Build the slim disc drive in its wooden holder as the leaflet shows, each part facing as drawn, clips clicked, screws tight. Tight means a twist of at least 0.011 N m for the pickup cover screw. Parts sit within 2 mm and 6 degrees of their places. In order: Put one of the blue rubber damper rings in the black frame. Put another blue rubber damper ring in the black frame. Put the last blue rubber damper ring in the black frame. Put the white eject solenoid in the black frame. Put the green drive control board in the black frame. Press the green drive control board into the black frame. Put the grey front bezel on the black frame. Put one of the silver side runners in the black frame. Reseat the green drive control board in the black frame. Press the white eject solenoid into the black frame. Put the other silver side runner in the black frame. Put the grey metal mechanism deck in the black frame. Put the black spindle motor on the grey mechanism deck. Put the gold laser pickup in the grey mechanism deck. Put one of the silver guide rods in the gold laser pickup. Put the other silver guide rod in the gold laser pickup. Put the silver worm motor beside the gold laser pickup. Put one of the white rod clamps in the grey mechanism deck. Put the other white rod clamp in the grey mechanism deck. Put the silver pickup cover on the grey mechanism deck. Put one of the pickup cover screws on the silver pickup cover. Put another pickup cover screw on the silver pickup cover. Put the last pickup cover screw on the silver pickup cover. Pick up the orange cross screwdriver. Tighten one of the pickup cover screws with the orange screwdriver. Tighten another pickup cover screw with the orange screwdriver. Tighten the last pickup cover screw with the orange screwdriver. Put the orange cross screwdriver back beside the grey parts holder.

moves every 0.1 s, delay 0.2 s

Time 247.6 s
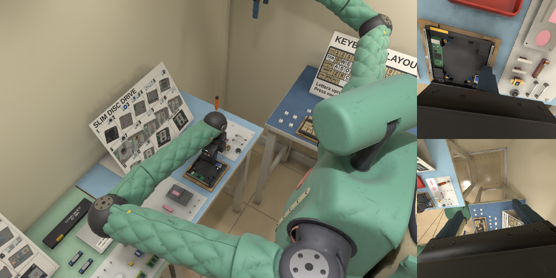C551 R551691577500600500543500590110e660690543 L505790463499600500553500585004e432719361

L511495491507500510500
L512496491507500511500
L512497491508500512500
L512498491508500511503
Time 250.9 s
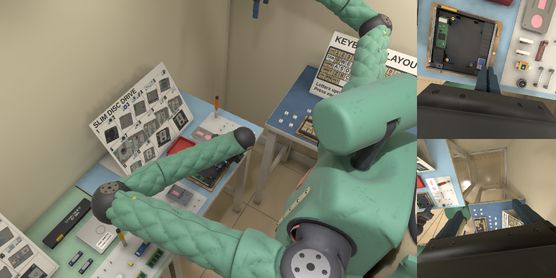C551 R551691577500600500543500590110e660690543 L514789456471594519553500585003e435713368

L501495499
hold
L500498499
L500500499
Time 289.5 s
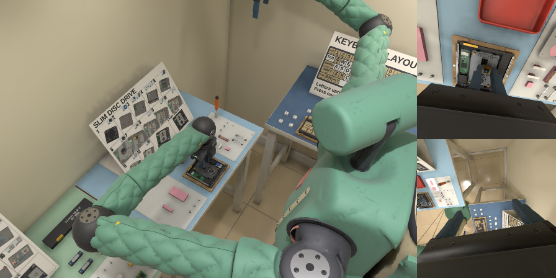C551 R551691577500600500543500590110e660690543 L494788452500600500554500584019e427714347

L500502498
hold
hold
hold
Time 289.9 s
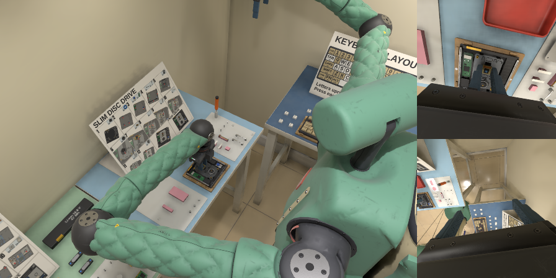C551 R551691577500600500543500590110e660690543 L493789452500600500554500584019e427714346

L501498500
L501499500
L501499500
L501500499
hold
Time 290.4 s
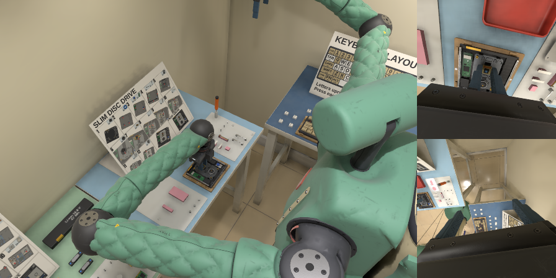C551 R551691577500600500543500590110e660690543 L494789452500600500554500584019e427714347

L500500499
hold
hold
hold
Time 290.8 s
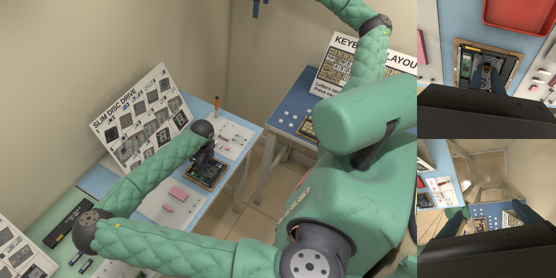C551 R551691577500600500543500590110e660690543 L494790452500600500554500584019e427715347

hold
L501499499
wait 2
L501499498
hold
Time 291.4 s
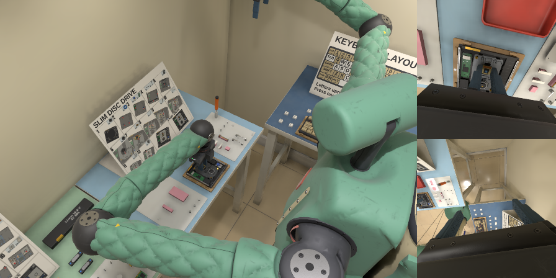C551 R551691577500600500543500590110e660690543 L494790452500600500554500584019e427715347

hold
L500499499
hold
hold
L500498499500500500505
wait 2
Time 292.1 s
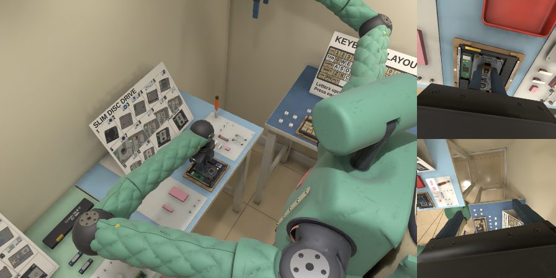C551 R551691577500600500543500590110e660690543 L494790452500600500554500584019e427715347

L501499499
hold
L501498499
hold
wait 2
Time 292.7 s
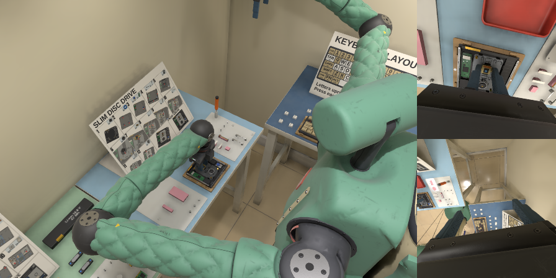C551 R551691577500600500543500590110e660690543 L494790452500600500554500584024e427715347

L500497499
L501495499
L502492501
L504491503500500500503
L509491508
L515492513500500500497
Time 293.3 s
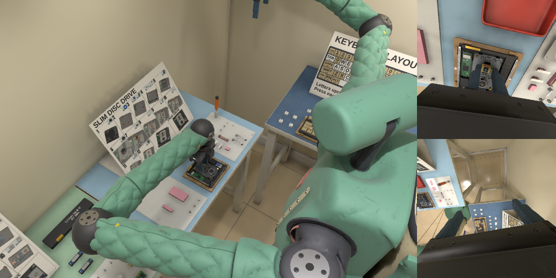C551 R551691577500600500543500590110e660690543 L494788453500600500554500584024e427714348

L521495518500500500497
L526497522
L528499523
L530499524
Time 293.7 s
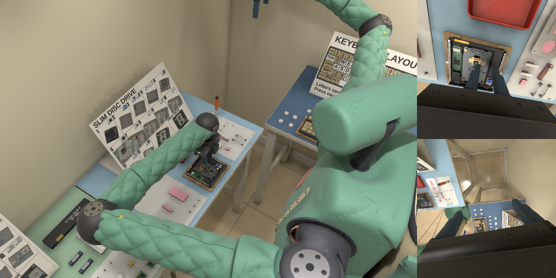C551 R551691577500600500543500590110e660690543 L501786459501600499554500584027e430714358

L531499524
L530499524501500501497
L531499525
L530498526
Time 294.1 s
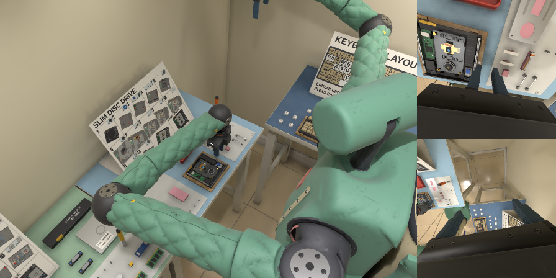C551 R551691577500600500543500590110e660690543 L513786470500600499554500584024e438715373

L528498524501500500497
L526499522
L520501518501500500497
L515503513
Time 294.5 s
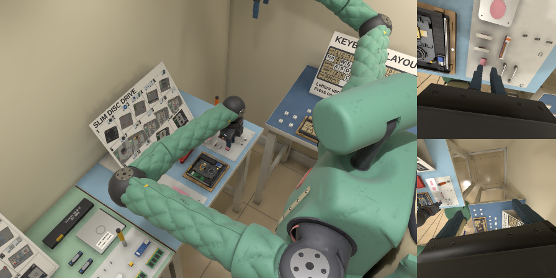C551 R551691577500600500543500590110e660690543 L525786481500600500554500584018e446717386

L508505506500500500497
L505506502e508511506
L502504500
L502502499
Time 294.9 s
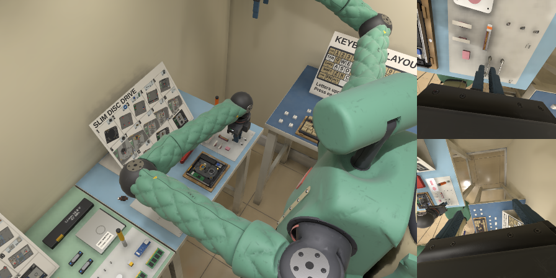C551 R551691577500600500543500590110e660690543 L530788486500600500554500584012e450719390

hold
hold
L500498499500500500503
hold
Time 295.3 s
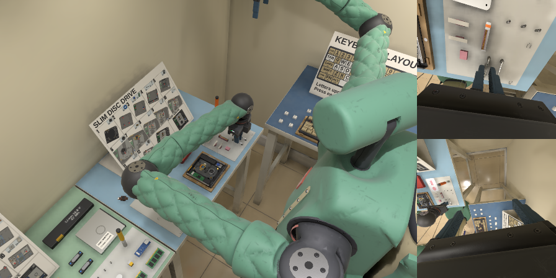C551 R551691577500600500543500590110e660690543 L531789486500600500554500584012e450720390

hold
L501499499501500500497
hold
hold
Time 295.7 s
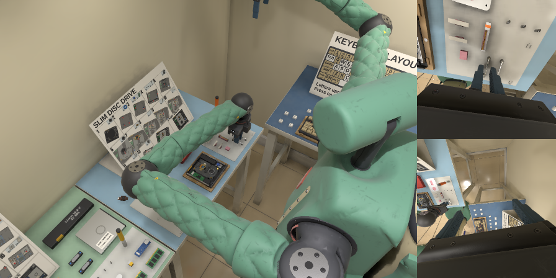C551 R551691577500600500543500590110e660690543 L531789486500600500554500584015e450720390

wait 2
L500500498
L501502498
L501503498500500500503
L501502499
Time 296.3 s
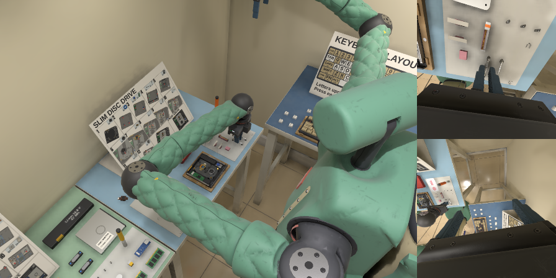C551 R551691577500600500543500590110e660690543 L531790486500600500554500584010e450720390

L500500499500500500497
L500498499500500500497
hold
hold
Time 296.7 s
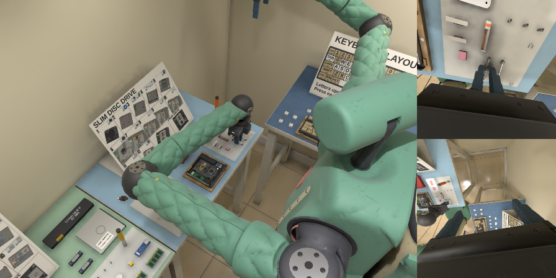C551 R551691577500600500543500590110e660690543 L531791486500600500554500584007e450720390

hold
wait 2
L501499499500500500497
hold
L501498499500500500507
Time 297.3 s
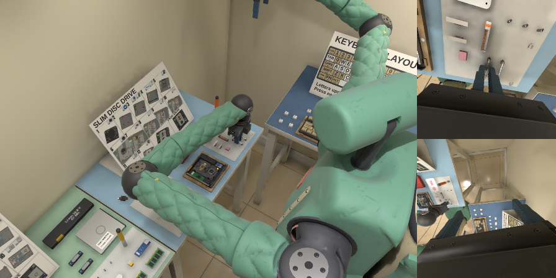C551 R551691577500600500543500590110e660690543 L531791486500600500554500584010e450720390

L500498499500500500497
hold
L500499498500500500497
hold
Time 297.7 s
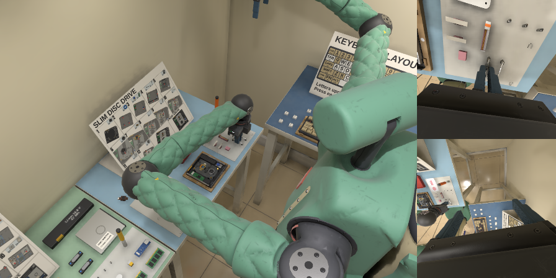C551 R551691577500600500543500590110e660690543 L531791486500600500554500584002e450720390

hold
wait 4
L501497499
L501496499
hold
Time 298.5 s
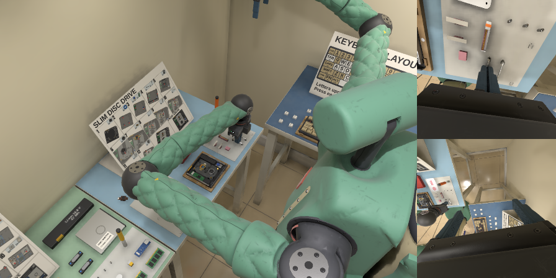C551 R551691577500600500543500590110e660690543 L531791486500600500554500584002e450720390

hold
hold
L500496498
L500494498
L499492497
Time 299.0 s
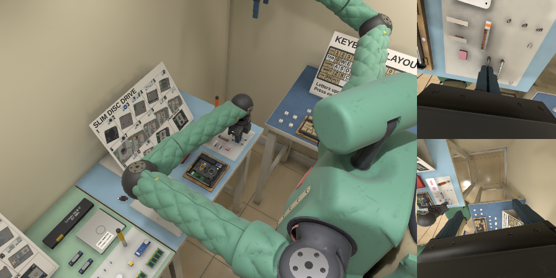C551 R551691577500600500543500590110e660690543 L531790486500600500554500584002e450720390

L497491495
L492490491
L487492487
L482495482
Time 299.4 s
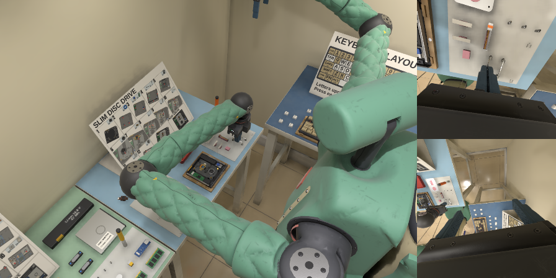C551 R551691577500600500543500590110e660690543 L529787484500600500553500584002e448718388

L477497478
L476498476
L475499475
L475499475
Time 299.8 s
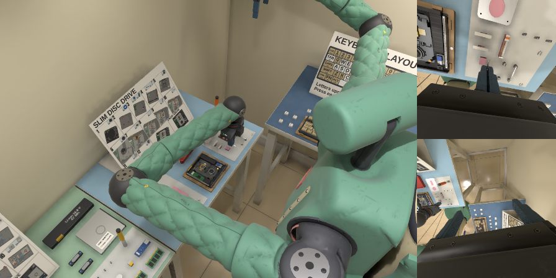C551 R551691577500600500543500590110e660690543 L521786476500600500554500584002e441716379

L475499475
L476499476
L476498476
L476499476
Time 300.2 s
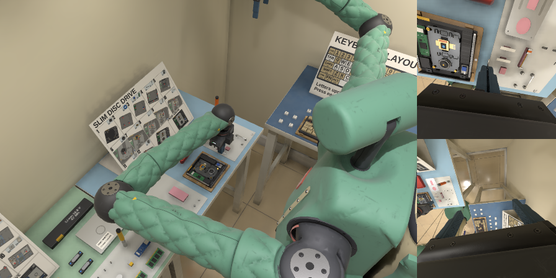C551 R551691577500600500543500590110e660690543 L510786466500600500554500584002e434715366

L475499476
L476500476
L477500477
L480501480
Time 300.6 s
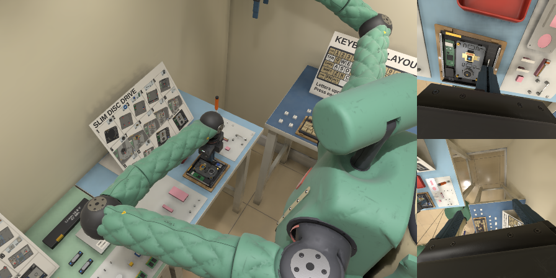C551 R551691577500600500543500590110e660690543 L500786457500600500554500584002e429713353

L484501484
L490502489
L495503493
L498502496
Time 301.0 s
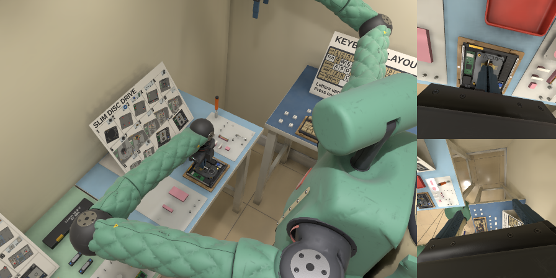C551 R551691577500600500543500590110e660690543 L493787450500600500554500584002e426713345

L500501498
hold
hold
hold
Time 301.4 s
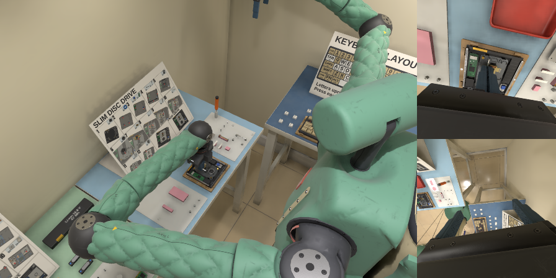C551 R551691577500600500543500590110e660690543 L492788449500600500554500584002e426713344

L500499498
L500500498
L500501499
L500501499
L500500499
hold
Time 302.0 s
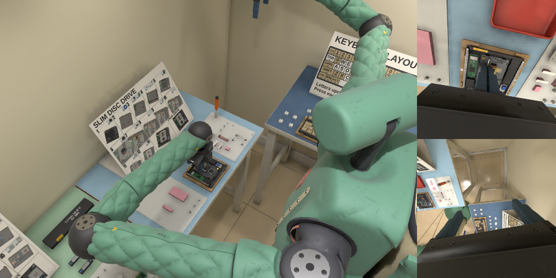C551 R551691577500600500543500590110e660690543 L492789449500600500554500584002e426714344

hold
L501499499
hold
hold
L500499499500500500506
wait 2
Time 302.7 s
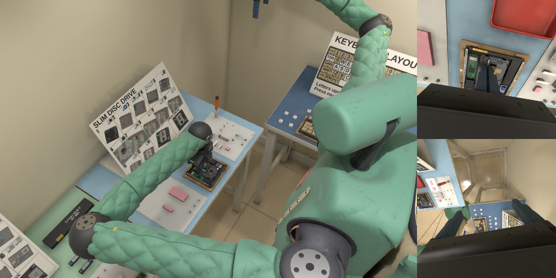C551 R551691577500600500543500590110e660690543 L492789449500600500554500584005e426714344

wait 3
L501497498
L502495499
L503492501
L506490504
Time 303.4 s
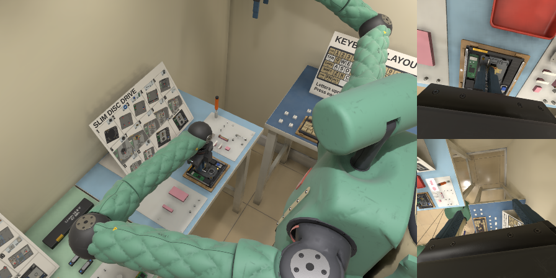C551 R551691577500600500543500590110e660690543 L492789449500600500554500584006e426713344

L511491509
L517493515
L523496521
L528498525
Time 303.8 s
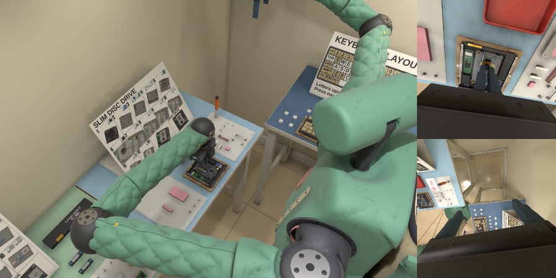C551 R551691577500600500543500590110e660690543 L496786454500600500554500584006e427713349

L530499527
L530499526
L529499526
L529499526
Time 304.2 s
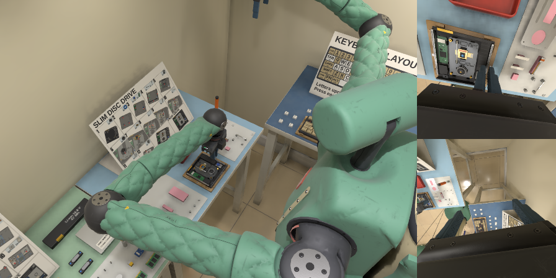C551 R551691577500600500543500590110e660690543 L508786465500600499553501584006e433714364

L528499527
L528498527501500500503
L529498527e524509535
L528499525
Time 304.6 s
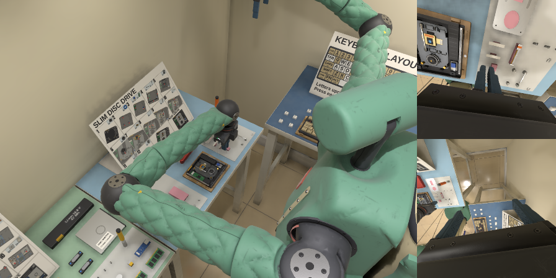C551 R551691577500600500543500590110e660690543 L520786477500600499553500584007e441716379

L527499525
L525499524
L521501519
L516503513
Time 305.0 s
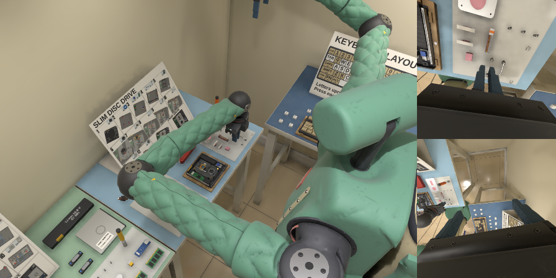C551 R551691577500600500543500590110e660690543 L531786488500600500554500584009e450718391

L509504507
L504505503
L501504501
L500503500
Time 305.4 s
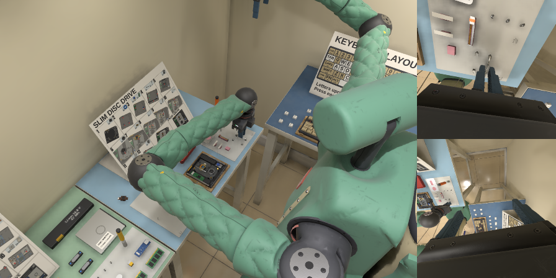C551 R551691577500600500543500590110e660690543 L535788492500600500554500584009e454719396

hold
hold
hold
hold
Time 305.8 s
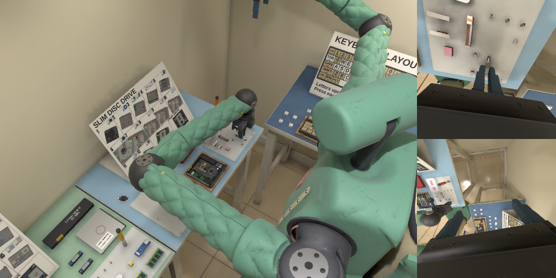C551 R551691577500600500543500590110e660690543 L535790493500600500554500584009e455720396

hold
L500500499
L501502499
L501503498
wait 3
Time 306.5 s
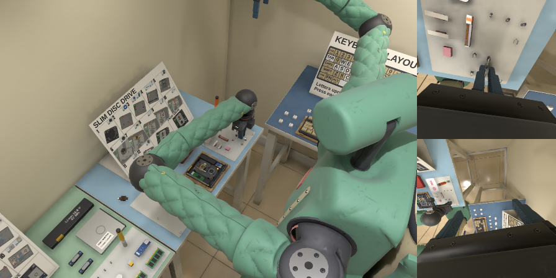C551 R551691577500600500543500590110e660690543 L535791493500600500554500584009e455720396

hold
L500499499500499500497
hold
hold
L501498499500500500497
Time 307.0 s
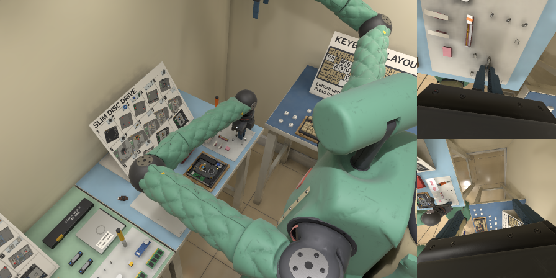C551 R551691577500600500543500590110e660690543 L535791493500600500553500585003e455720396

hold
hold
L500499499500501501507
hold
L501498498500500500500
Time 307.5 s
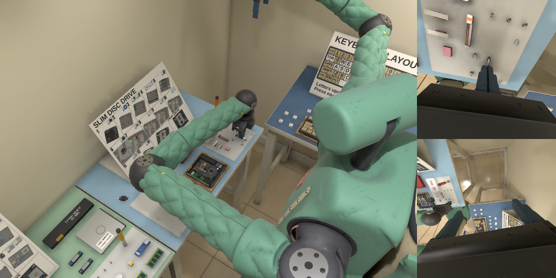C551 R551691577500600500543500590110e660690543 L535791493500600500553500585002e455720396

hold
hold
L500499499
hold
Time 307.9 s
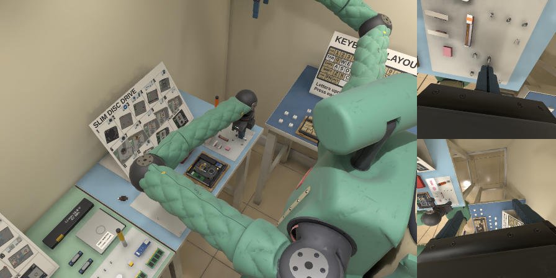C551 R551691577500600500543500590110e660690543 L535791493500600500553500585002e455720396

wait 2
L500497499
L500495498
L500492498
L499490498
L497489495
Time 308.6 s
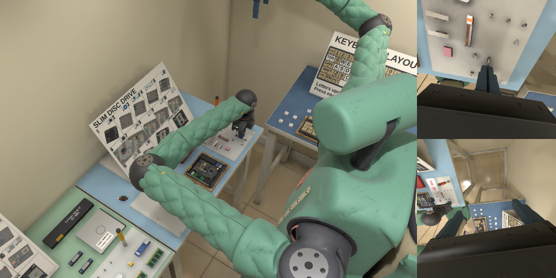C551 R551691577500600500543500590110e660690543 L535790492500600500553500585002e455719396

L494490491
L488493486
L483495482
L478498479
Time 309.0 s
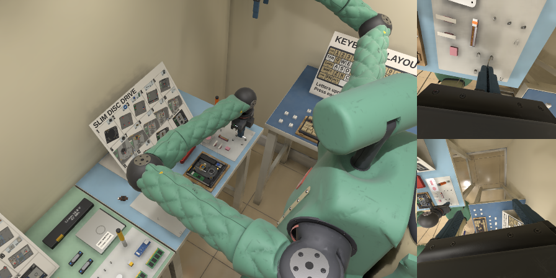C551 R551691577500600500543500590110e660690543 L533786490500600500553500585002e451717393

L477498477e485503478
L476498476
L477498476
L477499476
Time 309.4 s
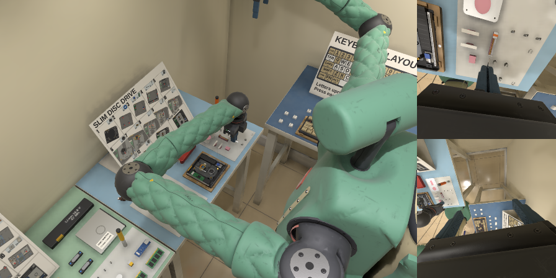C551 R551691577500600500543500590110e660690543 L524786482500600500553500585002e444717382

L476499476
L476500476
L476500477
L477499477
